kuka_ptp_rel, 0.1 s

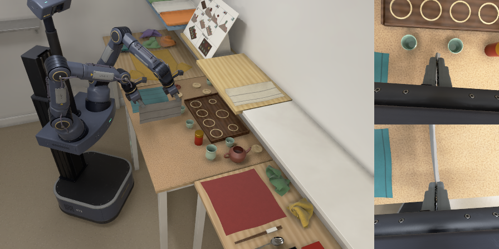R joints -36 21 5 108 -28 42 20, 419 31 981, 34 25 -91, 59 -81 0, 2. L joints -26 35 -9 80 -40 61 70, 586 151 981, 34 25 -91, 59 -81 0, 2. Torso joints 442. Base. Camera 989 -1188 1993, -19 73 -65, 96 28 3

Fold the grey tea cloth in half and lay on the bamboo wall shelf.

R: PTP_REL {A1 0.33, A2 0.11, A3 0.34, A4 0.16, A5 -0.31, A6 -0.20, A7 0.27}
R: GRIP(0.0)
L: PTP_REL {A1 -0.08, A2 0.20, A3 -0.13, A4 -0.02, A5 0.05, A6 -0.15, A7 0.08}
L: GRIP(0.0)
SET_torso({t1 9.8})
